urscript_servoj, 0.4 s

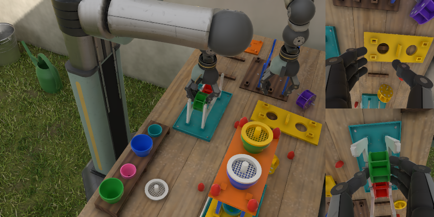R joints 92 -4 -117 113 -63 -7 25, 306 48 121, -4 0 -100, -100 1 4, 33, tips 0 -25 144, 23 25 146, 0 25 146, -23 25 146. L joints 97 28 -121 92 -62 5 -26, 545 173 143, 0 1 -100, 100 -1 0, 49, tips 0 34 145, 23 -33 147, 0 -33 147, -23 -33 147. Torso joints 768. Base. Camera 553 -768 943, -31 62 -72, 90 43 -1
servoj([1.5983, -0.0696, -2.0450, 1.9667, -1.1004, -0.1197, 0.4329]) # right
rq_move(189) # right
set_thumb([0.000, -0.025, 0.144]) # right
set_index([0.023, 0.025, 0.146]) # right
set_middle([0.000, 0.025, 0.146]) # right
set_ring([-0.023, 0.025, 0.146]) # right
servoj([1.6894, 0.4806, -2.1122, 1.6131, -1.0872, 0.0819, -0.4539]) # left
rq_move(155) # left
set_thumb([0.000, 0.034, 0.145]) # left
set_index([0.023, -0.033, 0.147]) # left
set_middle([0.000, -0.033, 0.147]) # left
set_ring([-0.023, -0.033, 0.147]) # left
set_torso([0.768])
set_base([0.000, 0.000, 0.0000])

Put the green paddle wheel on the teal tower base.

servoj([1.5955, -0.0669, -2.0484, 1.9660, -1.0967, -0.1256, 0.4294]) # right
rq_move(220) # right
set_thumb([0.000, -0.011, 0.139]) # right
set_index([0.023, 0.017, 0.144]) # right
set_middle([0.000, 0.017, 0.144]) # right
set_ring([-0.023, 0.017, 0.144]) # right
servoj([1.6891, 0.4803, -2.1123, 1.6123, -1.0870, 0.0823, -0.4543]) # left
rq_move(153) # left
set_ring([-0.023, -0.032, 0.147]) # left
set_base([0.000, 0.000, 0.0003])
